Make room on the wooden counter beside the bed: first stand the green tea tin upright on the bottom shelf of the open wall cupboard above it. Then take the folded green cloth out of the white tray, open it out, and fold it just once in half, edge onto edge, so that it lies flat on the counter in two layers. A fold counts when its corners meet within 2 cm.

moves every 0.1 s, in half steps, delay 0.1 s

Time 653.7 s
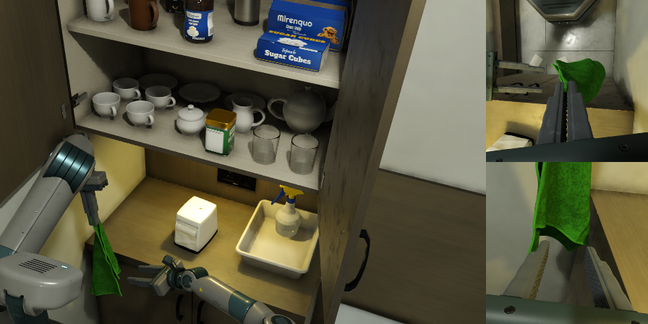C535 R427824536422546543548500588050e540777451 L398771541515596477404520519003e408671480

R452526510497504497500
R454522506
R461514494
R468506484
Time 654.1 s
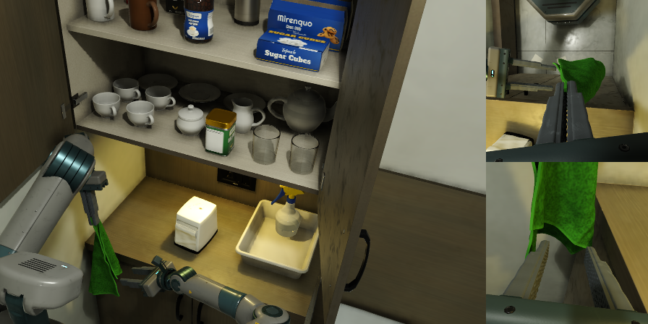C535 R420828538423547543549500587050e535778455 L398771541515596477404520519003e408671480

R474502474
R479500469
R478500464
R478500464e499522491
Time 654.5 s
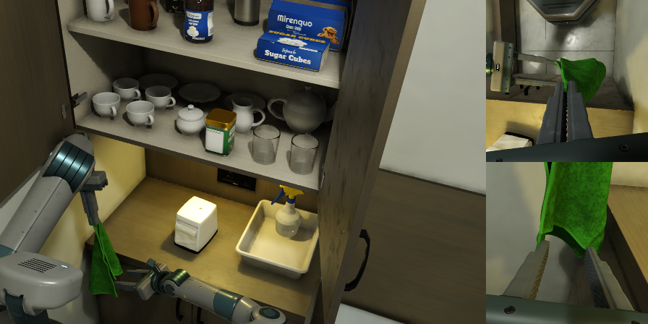C535 R416828534423547543550500587050e534781454 L398771541516596477404520519003e408671480

R482500471e499518493
Re499508497
hold
hold
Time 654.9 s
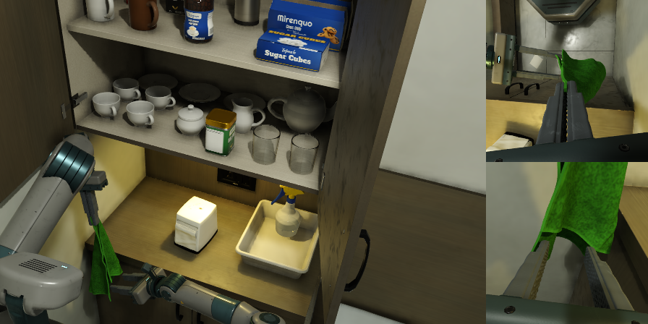C535 R414829531424547544550500587050e534784453 L398771541516596477404520519003e408671480

hold
hold
hold
hold
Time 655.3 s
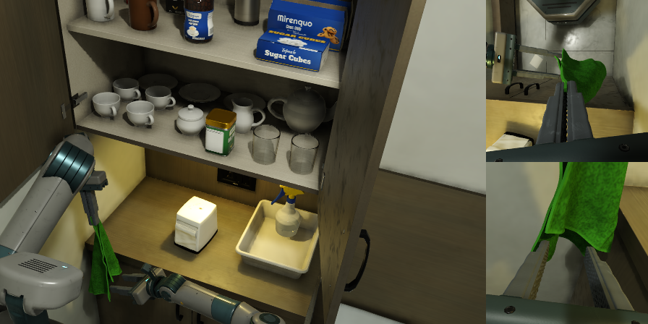C535 R414829531423547544550500587050e534784453 L398771541516596477404520519003e408671480

hold
hold
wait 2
R498498495500512500500
R501498494500526500500e481600453
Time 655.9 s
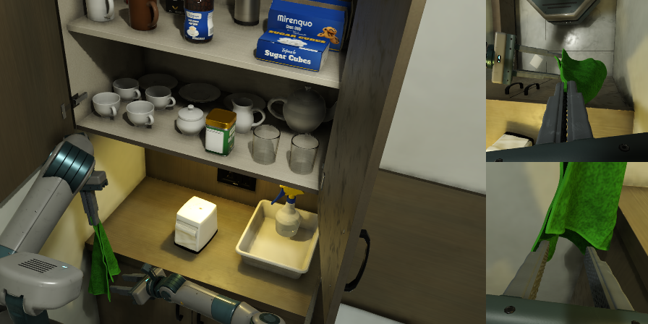C535 R414829531424547544550500587050e534784453 L398771541516596477404520519003e408671480

R504498491500540500500
R511496494502550501500
R515492496502554501500
R514492497502554501500
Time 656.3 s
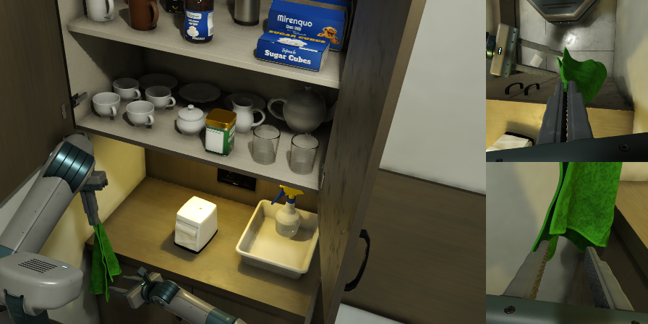C535 R414829529433548557565500576050e529805443 L398771541516596477404520519003e407671480

R512488498502546501500
R506486501502536501500
R498480504502524501500
R493476506
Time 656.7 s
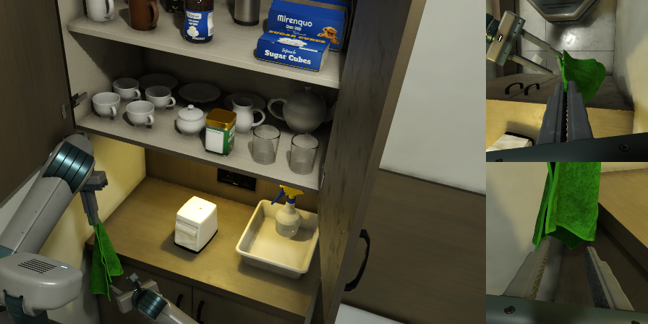C535 R416827529447547571580500560050e520817437 L398771541516596477404520519003e408671480

R488470508e482494521
R488468508
R487468510
R485468509
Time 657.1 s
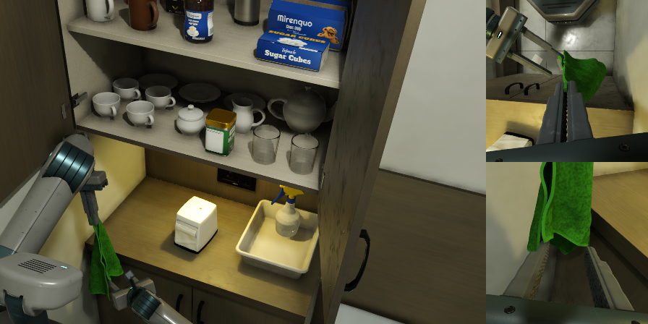C535 R415824531450547573583500556050e517816440 L398771541516596477404520519003e408671480

R488474508
hold
R497492501
hold
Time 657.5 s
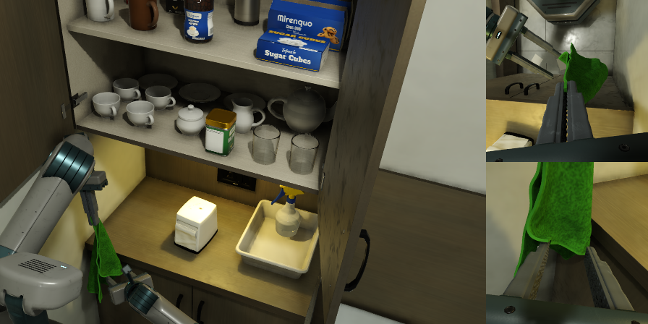C535 R413820532450547573583500556050e516815442 L398771541516596477404520519003e408671480

hold
hold
hold
hold
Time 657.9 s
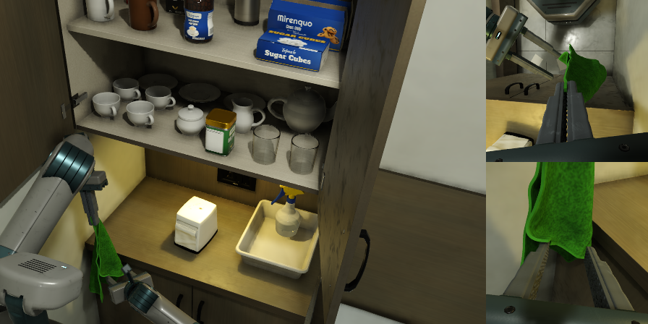C535 R413820532450547573583500556050e516815443 L398771541516596477404520519003e408671480

hold
hold
hold
hold
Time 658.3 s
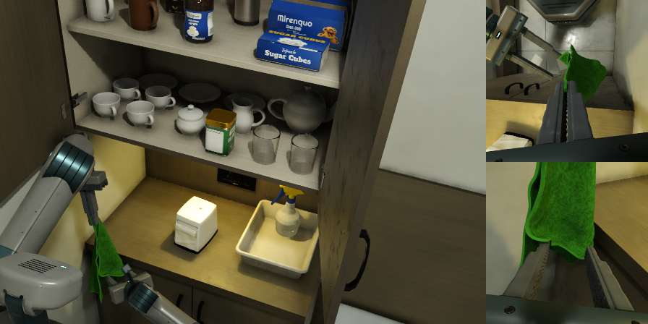C535 R413820532450547573583500556050e516815443 L398771541516596477404520519003e408671480

hold
hold
hold
hold
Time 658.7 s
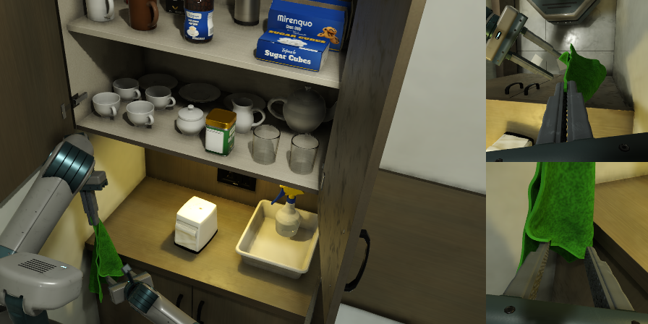C535 R413820532450547573583500556050e516815443 L398771541516596477404520519003e408671480

hold
hold
hold
hold
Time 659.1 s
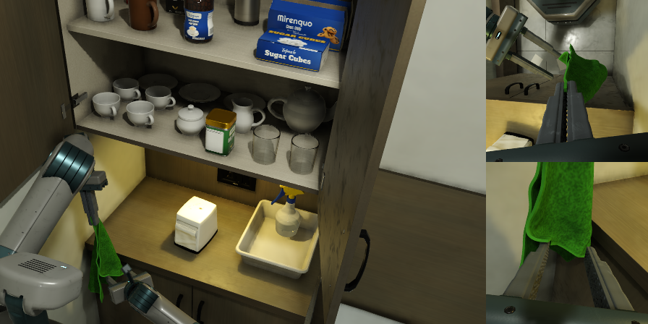C535 R413820532450547573583500556050e516815443 L398771541516596477404520519003e408671480

hold
hold
hold
hold
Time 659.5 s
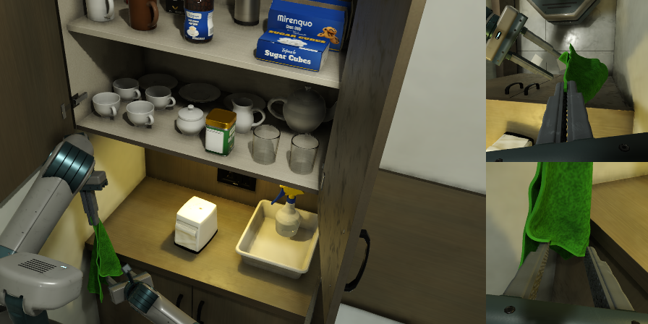C535 R413820532450547573583500556050e516815443 L398771541516596477404520519003e408671480

hold
hold
R503508493
R507520488
R512530483
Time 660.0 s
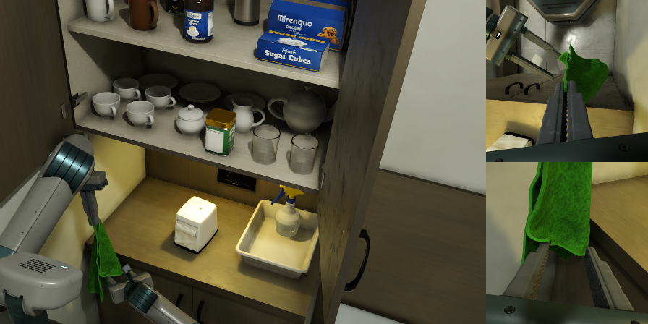C535 R413820532450547573583500556050e517815442 L398771541516596477404520519003e408671480

R514534482 L501498498500498500500
R516528487 L502496496499488502500
R517520492 L504496495497478503500
R518510499 L507496494494470504500e502506505
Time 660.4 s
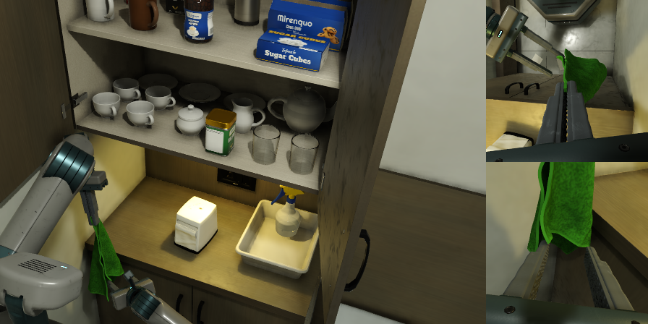C535 R415825530450547573583500556050e518817438 L398771541516596478403520516003e408672480

R518502503 L507496494491466505500e499506506
R519498506 L507496494491464505500e497504507
R517494505 L507496494491466505500e495502507
R514496504 L505498493494474504500e493500506
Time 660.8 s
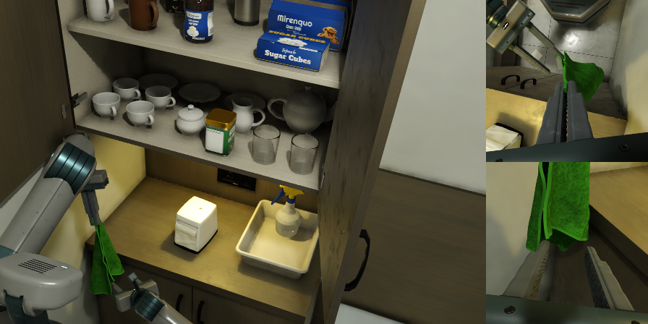C535 R418826530450547573583500556050e521817437 L399770540517596477402517498003e408672480

hold
hold
L499498497
hold
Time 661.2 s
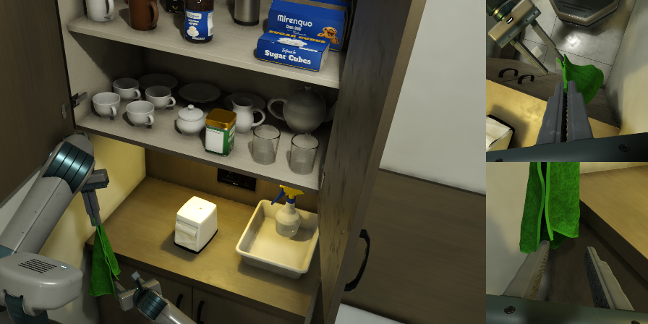C535 R420826531450547573583500556050e522816437 L400770540518595476402516489003e407671480

hold
hold
hold
hold
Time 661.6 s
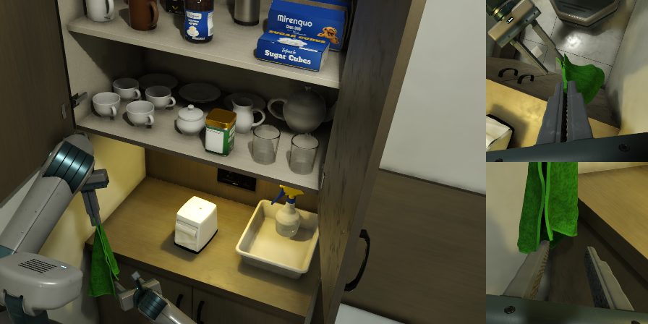C535 R420826531450547573583500556050e522816437 L400770540518595476402516489003e407671480

hold
hold
hold
hold
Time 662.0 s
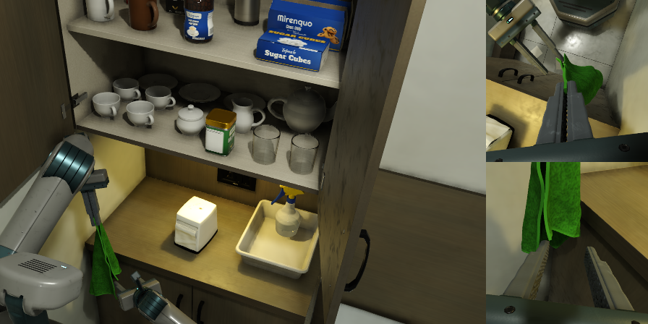C535 R420826531450547573583500556050e522816437 L400770540518595476402516489003e407671480

hold
hold
hold
hold
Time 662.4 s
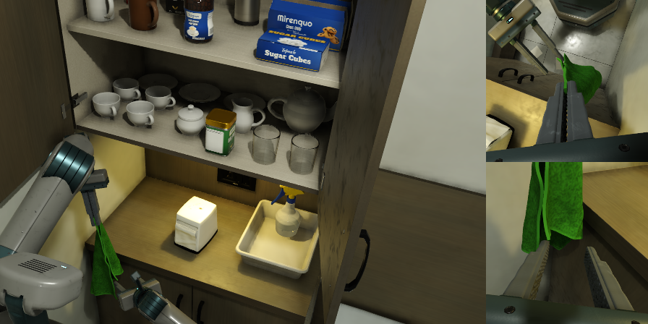C535 R420826531450547573583500556050e522816437 L400770540518595476402516489003e407671480

hold
hold
hold
hold
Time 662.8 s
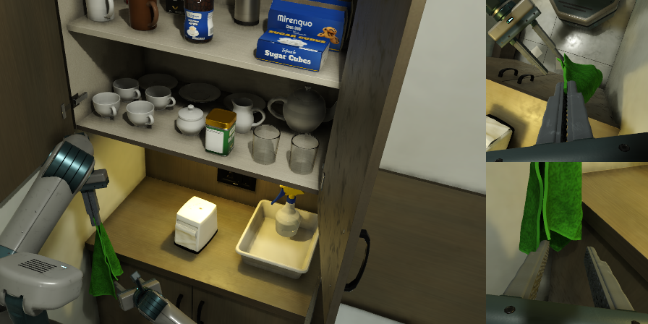C535 R420826531450547573583500556050e522816437 L400770540518595476402516489003e407671480

hold
hold
hold
hold
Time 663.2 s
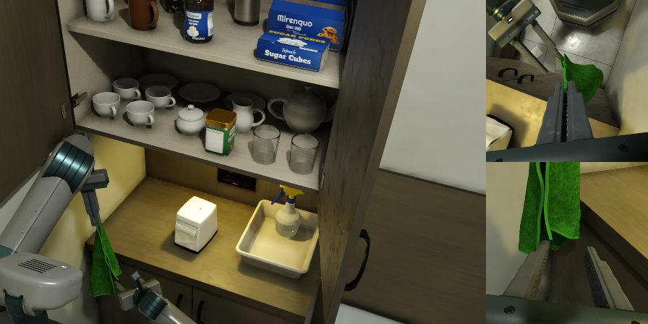C535 R420826531450547573583500556050e522816437 L400770540518595476402516489003e407671480

hold
hold
hold
hold
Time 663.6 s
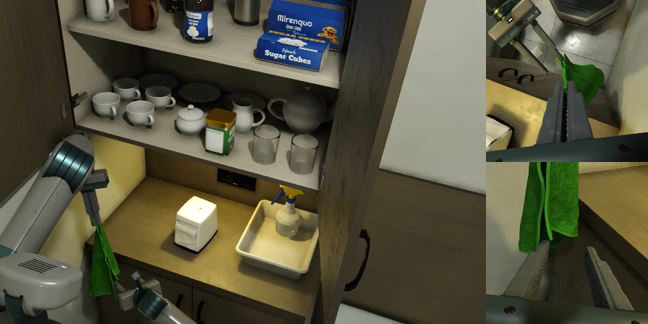C535 R420826531450547573583500556050e522816437 L400770540518595476402516489003e407671480

hold
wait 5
R495488502
R491478507
R489470510e493480527
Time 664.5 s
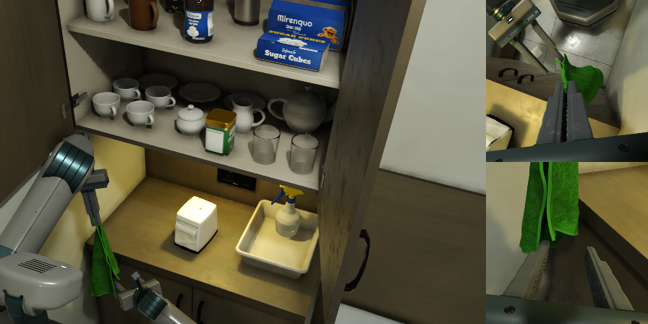C535 R420825531450547573583500556050e521816437 L400770540518595476402516489003e407671480

R486468513
R486468513
R486470513
hold
